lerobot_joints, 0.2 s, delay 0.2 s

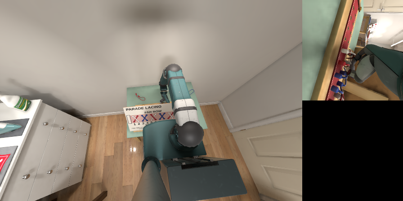R joints 0 84 75 80 116, 375 23 51, -55 54 -64, -70 -71 -1, 0, tips 17 38 106, 19 52 108, 7 45 63. Torso joints 834. Base. Head -6 63. Camera 1 167 965, 45 -4 -89, -10 -100 0
{"j1.pos": 0.2, "j2.pos": 84.0, "j3.pos": 75.5, "j4.pos": 79.6, "j5.pos": 116.3, "grip.pos": 0, "thumb_x.pos": 17.1, "thumb_y.pos": 38.4, "thumb_z.pos": 106.4, "index_x.pos": 18.9, "index_y.pos": 52.4, "index_z.pos": 108.1, "middle_x.pos": 6.8, "middle_y.pos": 45.3, "middle_z.pos": 63.2, "t1.pos": 833.6, "forward.pos": 0.0, "left.pos": 0.0, "turn_left.pos": 0.0, "pan.pos": -5.6, "tilt.pos": 63.1}

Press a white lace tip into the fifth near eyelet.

{"j1.pos": 0.2, "j2.pos": 85.6, "j3.pos": 74.0, "j4.pos": 79.6, "j5.pos": 116.2, "grip.pos": 0, "thumb_x.pos": 18.4, "thumb_y.pos": 46.3, "thumb_z.pos": 102.6, "index_x.pos": 20.9, "index_y.pos": 44.5, "index_z.pos": 103.2, "middle_x.pos": 6.8, "middle_y.pos": 45.4, "middle_z.pos": 63.1, "t1.pos": 832.8, "forward.pos": 0.0, "left.pos": 0.0, "turn_left.pos": 0.0, "pan.pos": -5.7, "tilt.pos": 63.1}
